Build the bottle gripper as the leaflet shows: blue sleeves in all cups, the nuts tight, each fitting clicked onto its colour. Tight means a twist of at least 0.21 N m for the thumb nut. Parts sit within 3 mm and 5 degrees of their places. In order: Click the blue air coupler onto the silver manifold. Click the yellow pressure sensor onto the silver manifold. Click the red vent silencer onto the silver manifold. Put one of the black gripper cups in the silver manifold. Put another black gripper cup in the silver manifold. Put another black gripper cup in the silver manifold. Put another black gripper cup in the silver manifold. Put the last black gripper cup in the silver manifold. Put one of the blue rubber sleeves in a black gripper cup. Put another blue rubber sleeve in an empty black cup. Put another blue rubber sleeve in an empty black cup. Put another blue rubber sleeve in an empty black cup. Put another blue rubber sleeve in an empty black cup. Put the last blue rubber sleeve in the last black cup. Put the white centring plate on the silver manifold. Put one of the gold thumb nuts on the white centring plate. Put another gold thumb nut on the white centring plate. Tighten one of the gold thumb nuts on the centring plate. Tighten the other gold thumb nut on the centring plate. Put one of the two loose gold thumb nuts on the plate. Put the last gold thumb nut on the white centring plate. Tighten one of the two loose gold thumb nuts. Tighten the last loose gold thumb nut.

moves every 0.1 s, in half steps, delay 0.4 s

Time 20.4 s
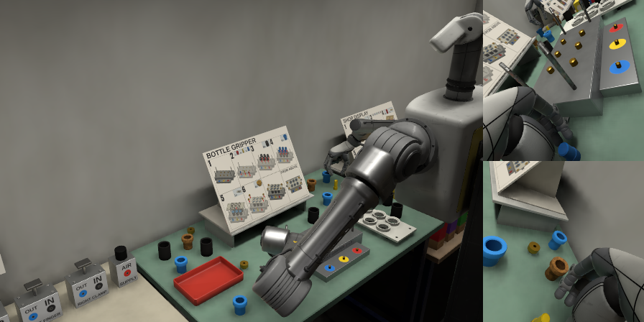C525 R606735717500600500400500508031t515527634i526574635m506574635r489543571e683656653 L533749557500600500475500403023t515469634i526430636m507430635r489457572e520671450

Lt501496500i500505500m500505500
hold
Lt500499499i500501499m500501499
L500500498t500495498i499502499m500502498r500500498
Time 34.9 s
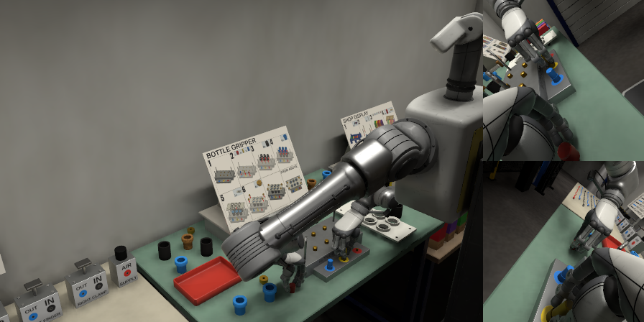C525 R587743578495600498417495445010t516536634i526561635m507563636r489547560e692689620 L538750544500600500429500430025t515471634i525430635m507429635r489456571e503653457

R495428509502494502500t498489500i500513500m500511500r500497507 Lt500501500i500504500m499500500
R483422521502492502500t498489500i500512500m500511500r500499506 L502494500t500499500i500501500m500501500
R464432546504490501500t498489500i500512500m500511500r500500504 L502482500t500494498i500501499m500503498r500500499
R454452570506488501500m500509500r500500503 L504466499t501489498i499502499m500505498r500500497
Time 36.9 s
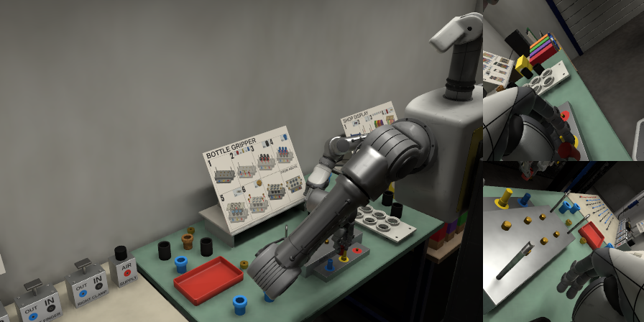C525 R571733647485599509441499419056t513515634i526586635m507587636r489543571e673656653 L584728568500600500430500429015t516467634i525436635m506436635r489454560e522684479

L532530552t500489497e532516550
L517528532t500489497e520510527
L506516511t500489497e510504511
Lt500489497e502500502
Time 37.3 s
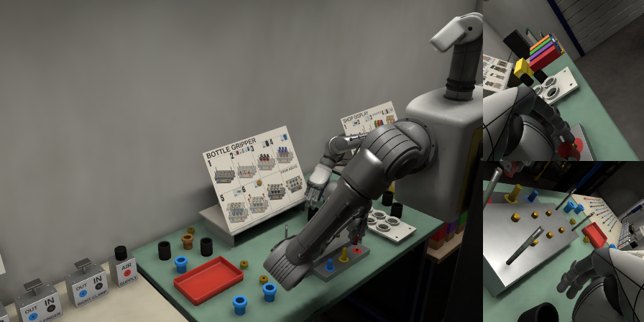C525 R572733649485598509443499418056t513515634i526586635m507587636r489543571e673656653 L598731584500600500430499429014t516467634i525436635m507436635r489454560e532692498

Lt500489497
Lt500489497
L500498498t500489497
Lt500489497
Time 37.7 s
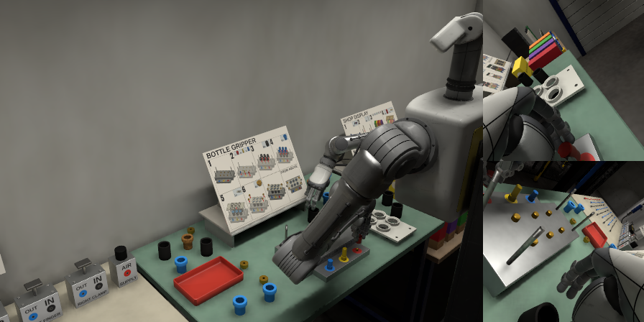C525 R572733649485598510443499418056t513515634i526586635m507587636r489543571e673656653 L601735591500600500430500429014t516467634i525436635m507436635r489454560e535693502

R499498496 Lt500489497
R499498496502500500500 L497498496t500489497
R499498496 Lt500489497
Lt500489497
Lt500489497
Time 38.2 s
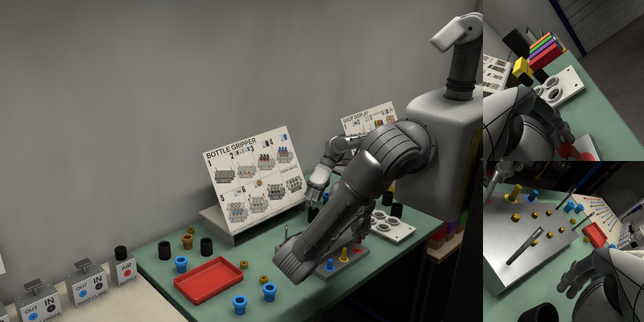C525 R572733649485598510443499418056t513515634i526586635m507587636r489543571e673656653 L601735590500600500430500429014t516467634i525436635m507436635r489454560e535693501

Lt500488497i499506498m500507497
R500512498 L502508498t501481494i499510496m499510495
R496528501 L502520498t501478493i498511496m499511495
R496538499 L502522498t501479493
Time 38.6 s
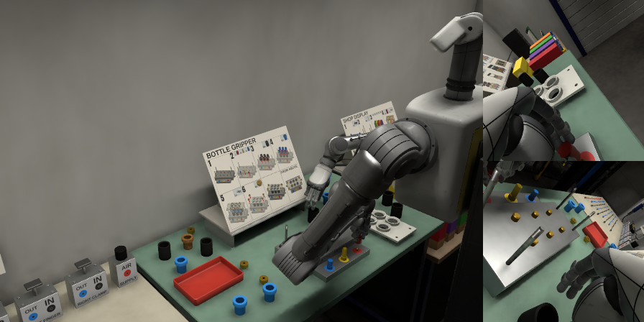C525 R571733648485598510443500418056t513515634i526586635m507587636r489543571e673656653 L601735590500600500430500429014t516467634i525436635m507436635r489454560e535693501

R498538498 L502518498t500484495i498508497m500508497
R500530498 L502516498t500485495
R500520498 L502514498t500485495
R502510498 L500514498t500484496
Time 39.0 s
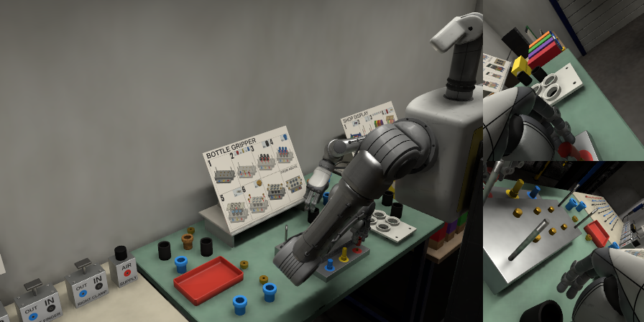C525 R571739649485598510443500418056t513515634i526586635m507587636r489543571e671659652 L601739590500600500430500429013t516466634i525437635m506437635r489454560e536694501

L500514498t500484496i499508498
L500514498t500484496
L500512498t500484495
R500498498 L500512498t500482494i498508497
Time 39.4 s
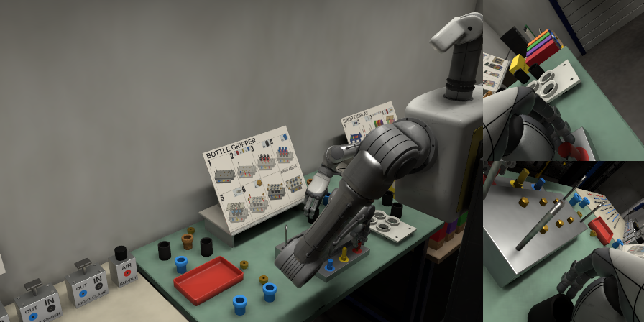C525 R571744649485598510443500418056t513515634i526586635m507587636r489543571e669662650 L601742590500600500430500429014t516467634i525437635m506437635r489454560e537694500

L500516498t500480493i498509497m500509496
Lt501477492i498510496m500510496
L500514498t501476491
L500508498t501476492
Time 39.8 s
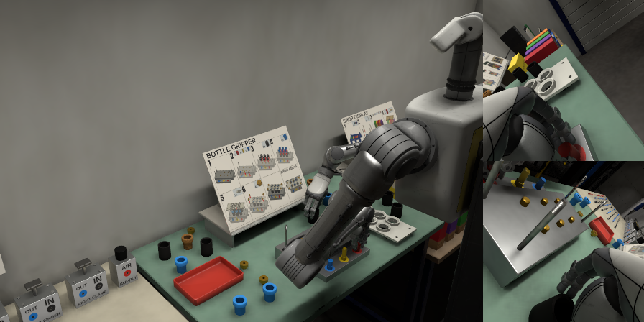C525 R571744649485598510443500418056t513515634i526586635m507587636r489543571e669662650 L601744590500600501430500429013t516467634i526437635m506437635r489454560e537694500

L499500496t502476492m499510496
L500494498t502476492m499511495
L502492498t502477492
L502490498t502478493m499511495
Lt502478493
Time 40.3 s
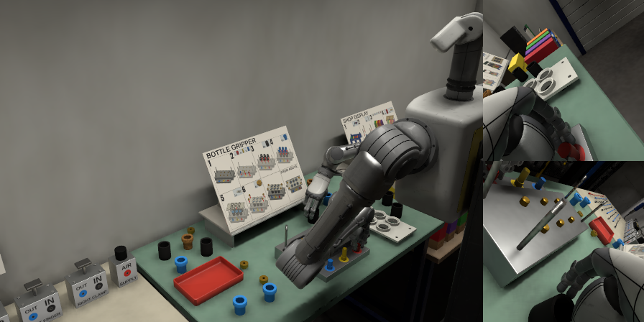C525 R571744649485598510443500418056t513515634i526586635m507587636r489543571e669662650 L601744590500600501430500429013t516467634i526438635m507437635r489454560e537694500

Lt502477492i498511496
Lt502477492
Lt502477492m500512494
Lt502477492
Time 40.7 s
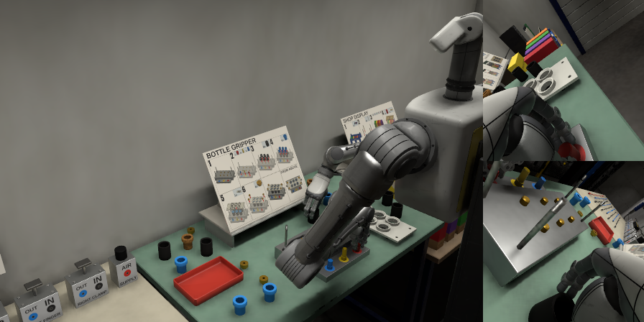C525 R571744649485598510443500418056t513515634i526586635m507587636r489543571e669662650 L601744590500600500430500429013t516467634i526437635m506437635r489454560e537694500

Rt501504500i500497500m500497500 L502494498t501486496i498506498m500507497
Rt501506500i500495500m500494500 L502496498500502500500t500498500i500501500m500501500
Rt501506500 L502498498t500501500i500499500m500499500
Rt501504500i500495500m500494500 L500498498500504500500
Rt501504500i500495500m500494500 Lt500500499i500499499m500499499
Ri500495500m500494500 L500500498500502500500i500499500m500499500
Rt501503500i500495500m500494500 L500492498500502500500t500503500i500496500m499496500
Rt500502500i499499500m500498499 L499470496t499506500i500491501m500490500r500502504
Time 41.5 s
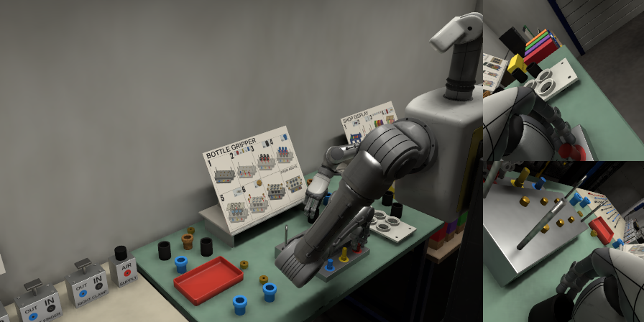C525 R571744649485598510443500418045t514520634i526581635m507582636r489543571e669662650 L601744590500600500429500430016t515469635i526437635m506436636r489454560e536694500

Rt501510498i499497499m500496498r500500498 L494448499498494500500t498510500i500488500m500488500r500501506
Rt501518496i499493498m499493497r500500497 L482428503498478500500t498510500i499487500m501487500r500501506
Rt502521495i499491498m499491497r500500497 L464418503500466500500t498510500i499488500m501489500r500501506
Rt501520496i499490498m499490497r500500497 L440424505500462500500t499508500i500490500m501490500r500501505
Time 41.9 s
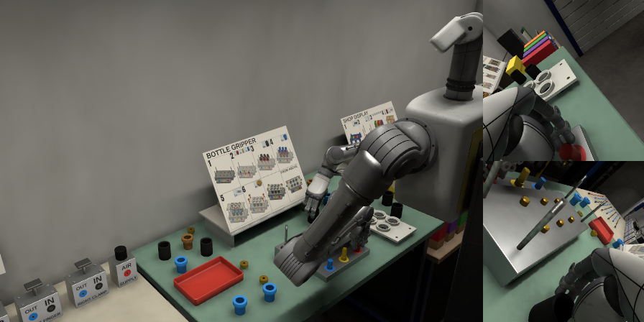C525 R571744649485598510443500418039t514522634i526577636m507576636r489543571e669662650 L601743590500600500427500431021t515471634i526434635m506433635r489454561e535693501

Rt501519496r500500497 L420438506500462500500t499504500
Rt501519496m500490497r500500497 L406454504500462500500i500497500m500497500
R500492498t501519496r500501497 L399468501498462500500
R500478498500504500500t501519495r500501497 L396478497498464502500
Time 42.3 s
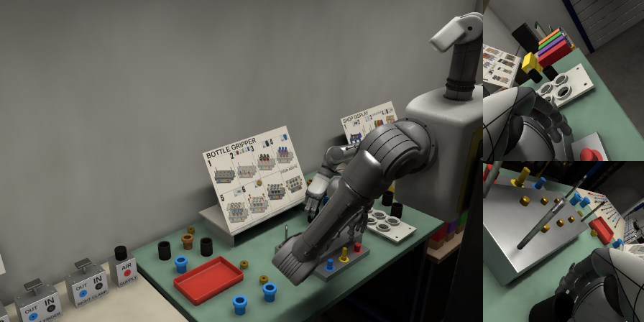C525 R571744649485598510443500418036t514524634i526577635m506576635r489543568e669662650 L595727591500600500441500420048t513483634i525418635m507418635r489456568e534693499

R499462492500512500500t501519495r500501497 L394484494500464502500
R499450480500522500500t501519495r500501497 L393488490500462502500
R496444460500532500500t501519495 L395490485500462502500
R492442430500536500500t501519496r500501499 L394492483500462502500
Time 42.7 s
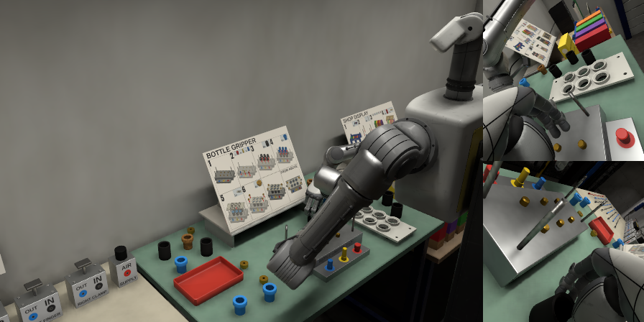C525 R571743649485598510442500418036t514524634i526577635m506576635r489544564e670661650 L575718593501600500465500406056t513485634i526414635m507413635r489456571e529690492

R486448405500534500500t500519496r500502499 L394496481500466502500
R482458391500534500500t500519496 L394498479500474502500
R481468388500536502500t500519495 L394498477500484502500
R482476390500536502500t500519495 L394496477
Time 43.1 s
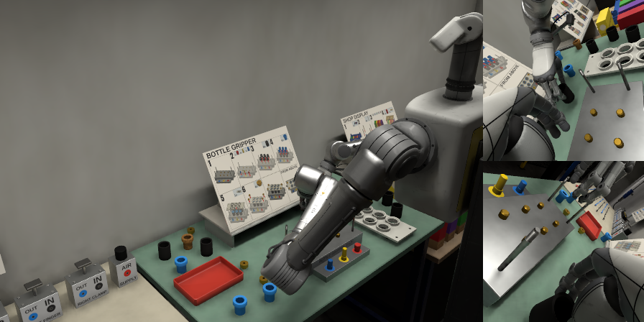C525 R570733643488598513428500431036t514524634i526577635m506576635r489545561e677660651 L552715591501600500492500400056t513485634i526414635m507413635r489456571e526687483

R483484397500536500500t500519495 L395498475
R487494415500536500500t500519495e475580415 L395498473
R493500438500530500500t500519495e481564426 L395496473
R497502468502516500500t500519495e488532461 L397496475
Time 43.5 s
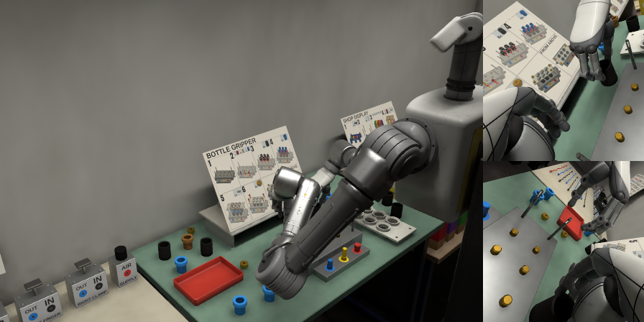C525 R566724621492598515412500452036t514524634i526576635m507575635r489547560e677674640 L529715587500600500509500400056t513485634i526414635m507413635r489456571e519681475

Rt500519495 L397498477
Rt500519496 L396500481e473464494
Rt500519496 L397500489
Rt500519495 L399504499
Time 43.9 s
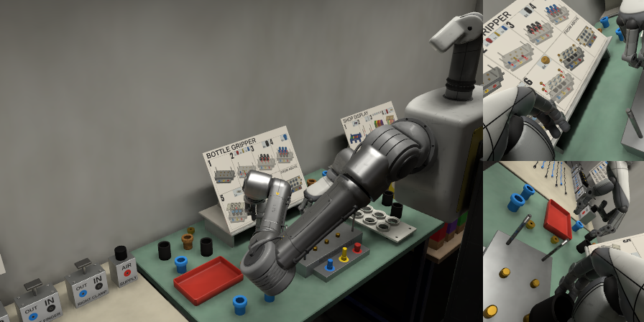C525 R564723605496599516404500473036t514524634i526577635m507576635r489547560e673687626 L506715581500600500508500400056t513485634i526414635m507413635r489456571e511670468

Rt500519495 L403512516
Rt500519495 L419526542
Rt499519495 L441538563
Rt499519495 L467550576
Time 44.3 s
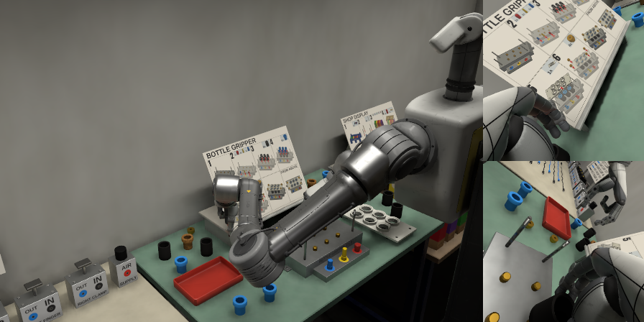C525 R563723605496598517403501474036t514524634i526576635m507575635r489547560e673687626 L483715578500600500508500400056t513485634i526414635m507413635r489456571e505662468

Rt499519495 L488558569
Rt499519495 L501558546
Rt499519495 L506544523
Rt499519496 L507522507
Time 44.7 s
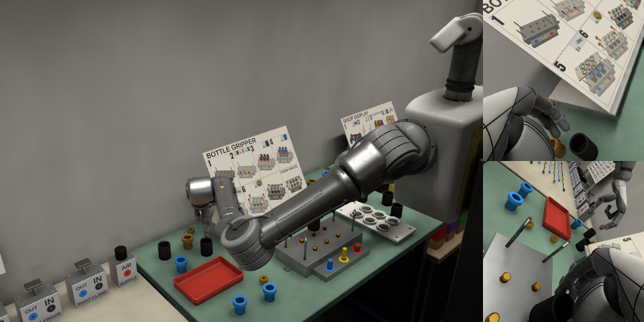C525 R563723605496598517404501474036t514524634i526576635m507576635r489547560e673687626 L466722588501600500509500400056t513485634i526414635m507413635r489456571e503663486

Rt499519496 L506506501
Rt499519495
Rt499519495
Rt499519495
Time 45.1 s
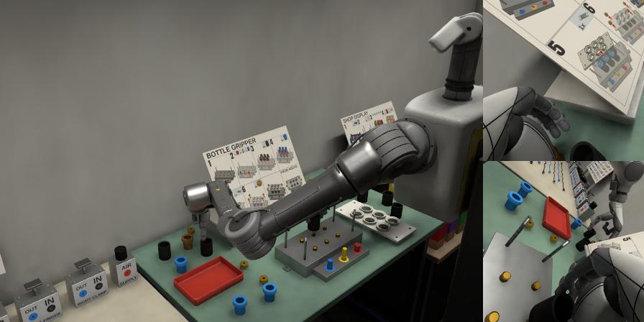C525 R563723605496598517404501474036t514524634i526576635m507576635r489547560e673687626 L465733597501600500509500400056t513485634i526414635m507413635r489456571e505667494

Rt499519495
R504498499t499519495 L506496499
Rt499519495
R504498501t498519495
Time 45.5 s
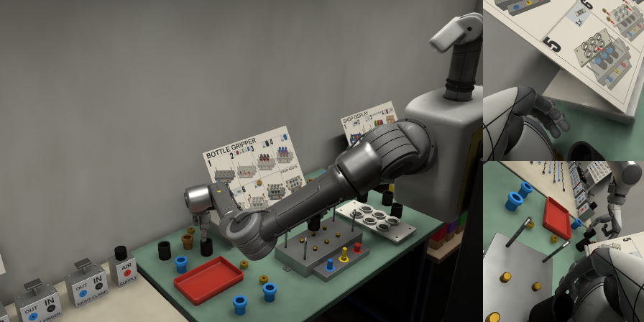C525 R563723605496598517404501474036t514524634i526576635m506575635r489547560e673687626 L465734597500600500509500400056t513485634i526414635m507413635r489456571e505667495

Rt498519495i498490498
Rt498519495
Rt498519496 L504498501
R504506497t498519496i499490498 L504510501
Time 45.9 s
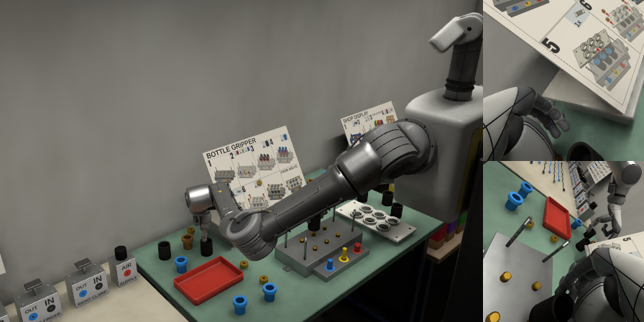C525 R564723605496598517404501474036t514524634i526576635m506575635r489547560e673687626 L466734597500600500509500400056t513485634i526414635m507413635r489456571e505668494

R506518497t498519496 L506528499
R506520499t498520495m500491497 L506536499
R504514499t498520495 L504536501500500500500
R502512500t498520495 L504530501
R502516500t498520495 L504520499
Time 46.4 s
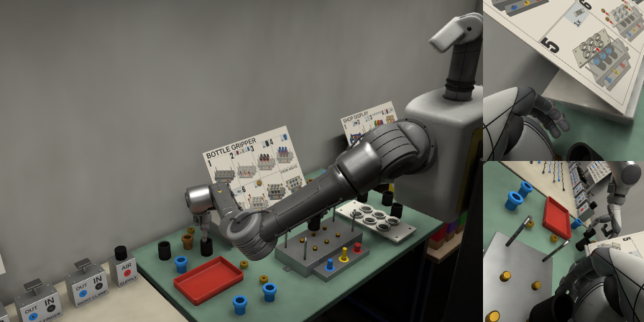C525 R564725605496598517404501474036t514524634i526576635m506575635r489547560e674688625 L466736597500600500509500400056t513485634i526414635m507413635r489456571e506669495

R502516500t498520495 L504508497
R504512497t498520495 L504500499
R504510497t498520495
R502508500t498520495
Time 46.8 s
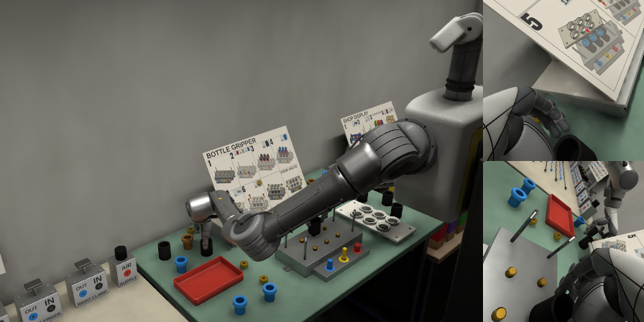C525 R564729605496598517404501474036t514524634i526576635m507575635r489547560e674689624 L466743597500600500509500400056t513485634i526414635m507413635r489456571e508671498

R502504500t497520495
Rt497520495 L502498500
Rt497520495
Rt497520495
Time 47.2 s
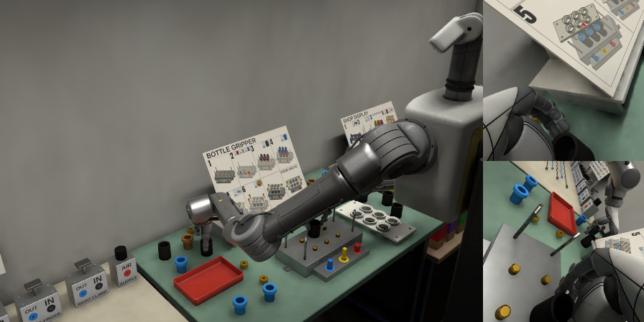C525 R564732605496598517404501474036t514524634i526576635m507575635r489547560e675689623 L466744597500600500509500400056t513485634i526414635m507413635r489456571e508671498

Rt497517496i499492498m500493498 Lt500498500i500501500m500501500
R504500499498502500500t499507498i500497499m500497499 Lt501495500i500504500m500505500
R504498499t500499500i500501500m500501500 Lt501494500i500505500
R504498497500504500500 Li500505500m500505500
Rt500499500i500501500 Lt501496500i500505500m500505500
R502498500500504500500m500501500 Lt501496500i500505500m500505500
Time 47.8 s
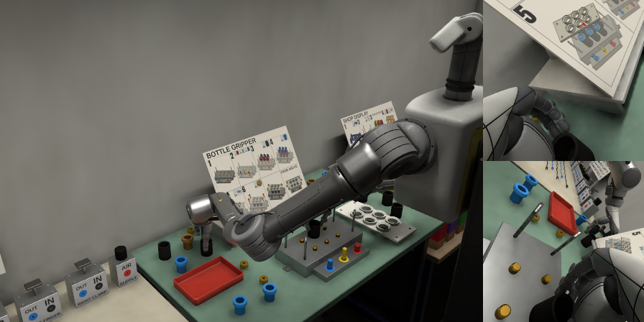C525 R564732605496598517403500474036t514523634i526576635m507575635r489547560e675689623 L466744597500600500509500400054t513485634i526414635m507414635r489456571e508671498

R502496500t500498500i500502500m500502500 Lt501496500i500505500m500505500
R504480499t499495500i500506500m500508500r500499502 Lt501496500i500505500m500505500
R504458501t499493500i500508500m500510500r500497506 Lt500499500i500501500m500501500
R520438511498498500500t499495500m500507500r500497507 Lt501490498i499503499m500503498r500500499
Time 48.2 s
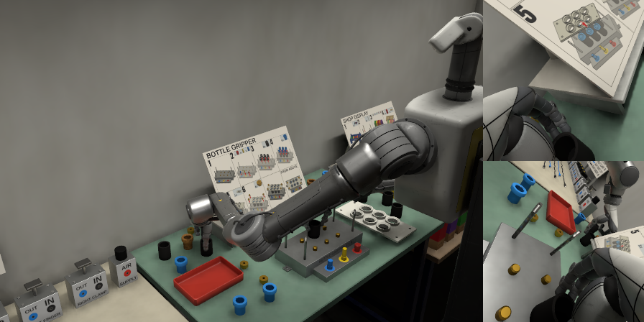C525 R564732605496599517403500476040t514521634i526578635m507577635r489547560e675690622 L466744597500600500509500400042t514479634i526421635m507421635r489456571e508671498

R542428522498496500500r500498507 Lt501482496i499507498m500506497r500500497
R568440536496494499500r500499505 L504486499t502479495i499509498m500509497
R588460550496494499500r500500504 L506470497t501481495i499510498r500500497
R599478556494494499500 L514456488t501480495i499511498m499510497r500500497
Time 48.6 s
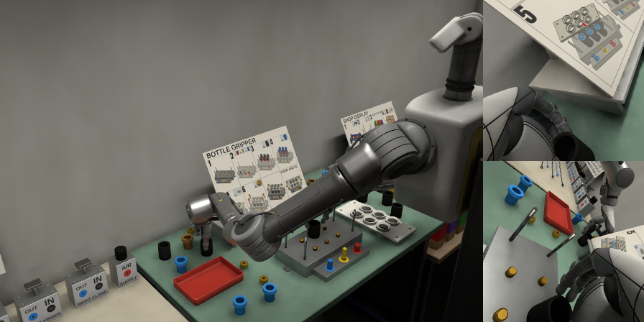C525 R565726605496599517403500477053t513516634i526585635m507586635r489545564e675688625 L466744597500600500509500400039t514478634i526423636m507424636r489456571e508671498

R601490556493496497500 L524448474t501481496r500500497
R601498556495496497500 L539440460t501481495r500499497
R601504556496494499500 L551432452t501481495r500499497
R599508556496494499500 L563430448t501480495r500499497
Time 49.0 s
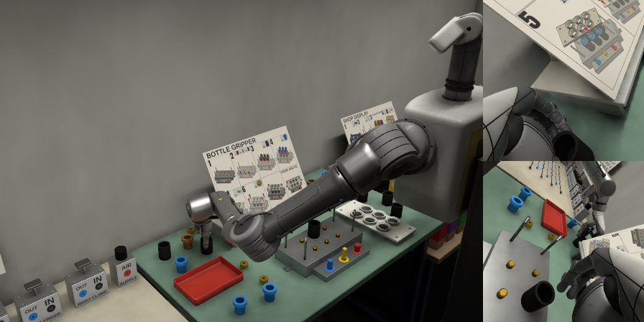C525 R579715614496599514404500473056t513515634i526586635m507587635r489543571e693678634 L467741597500600500509500400036t514475634i526423635m507424635r489456567e507670495

R599512556495494497500 L567428450t501480495r500499497
R599516556495496497500 L574432455t501480495
R597516556495496497500 L577434460t501480495r500499498
R599520554495494497500 L584438467t501480495r500499499
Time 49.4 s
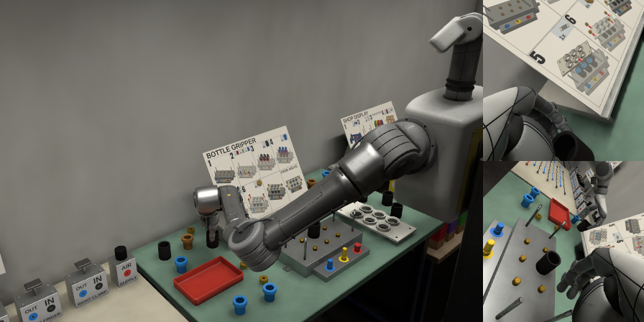C525 R601715626496599510405499469056t513515634i526586635m507587635r489544571e716661638 L475727588499600500509500400035t514476634i526423635m506424635r489455563e507668478

R597522554496494499500 L589440473t501480495
R597526554496496499500 L594448480t501480495
R595526555495496497500 L600454489t501480495
R592532551495494497500 L603464501t501480495
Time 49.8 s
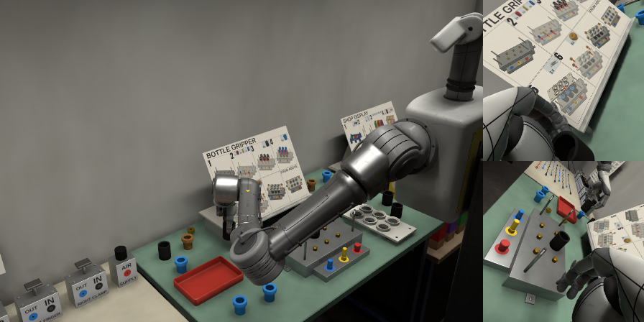C525 R622718638497600507406500465056t513515634i526586635m507587635r489544571e731640639 L492713579499600501509501400035t514476634i526423635m506424635r489454560e508666466

R586536550495494497500 L605472511t501480495
R570540538495494497500 L605484525t501480495
R548540525495494497500 L602496535t501480495
R526528510 L597512542t500480495
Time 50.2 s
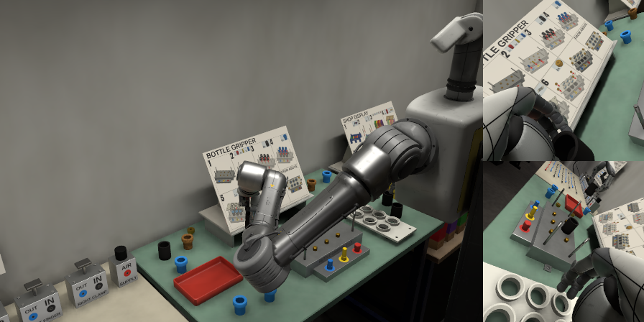C525 R643724650498600504408500462056t513515634i526586635m507587635r489544571e736624640 L512702576499600501509501400035t514476634i526423635m506424635r489454560e511668464

R508510501498498498500 L590524549t500480495
L578540551t500481495
L566552549t500481495
L546556536t500480495
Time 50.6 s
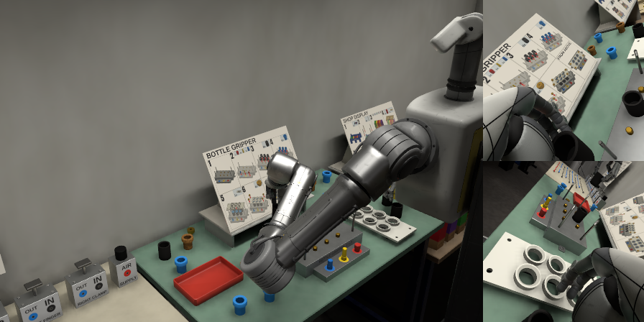C525 R656733657499600500409499458056t513515634i526586635m507587635r489544571e737626639 L534700582500600500509500400035t514476634i526423635m506424635r489454560e516679477

L528554522t500480495
L511536508t500480495
L502514500t500480495
Lt500480495
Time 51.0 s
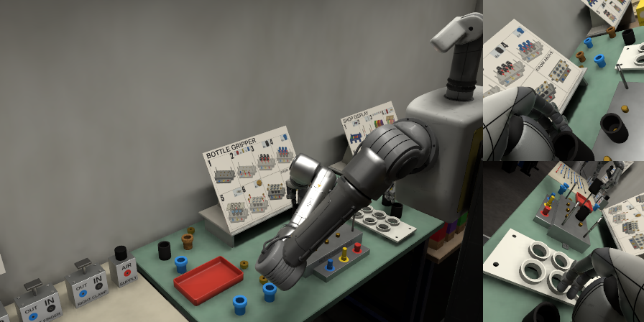C525 R657733657499600500409499458056t513515634i526586635m507587635r489544571e736627639 L550709593500600500509500400035t514476634i526423635m506424635r489454560e526688490

Lt500480495
Lt500480495
Lt500480495
L497498496t500481495
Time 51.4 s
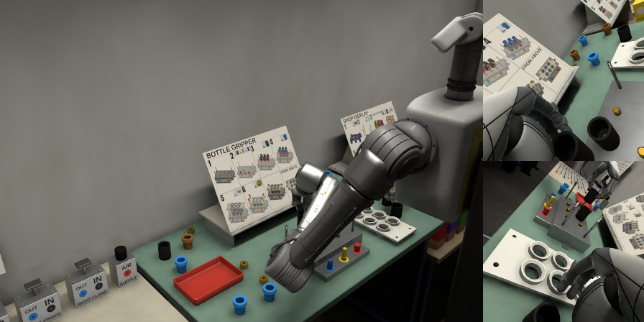C525 R657733657500600500409499458056t513515634i526586635m507587635r489544571e736627639 L552716596500600500509500400035t514476634i526423635m506424635r489454560e529690490

R497498496 L497498494t500481495
L497498494t500480496m500509498
Lt500480496
Lt500480495
Lt499480495m500509497
R499502496 L500504498t499480495
